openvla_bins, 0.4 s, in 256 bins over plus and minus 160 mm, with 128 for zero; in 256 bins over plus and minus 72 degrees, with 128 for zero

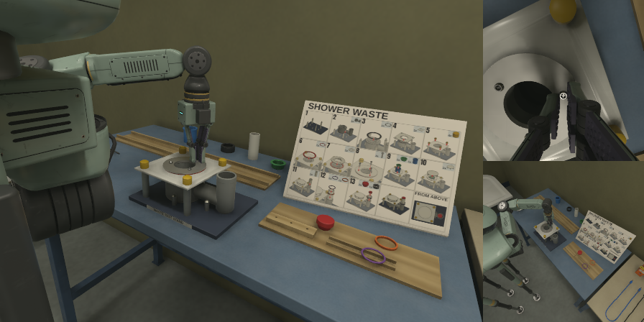R -124 -15 774, -7 92 37, 82 -16 55, 7. Base. Camera 1252, 7 -93 -37

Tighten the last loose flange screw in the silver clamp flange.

123 129 128 121 213 162 0 128 128 128
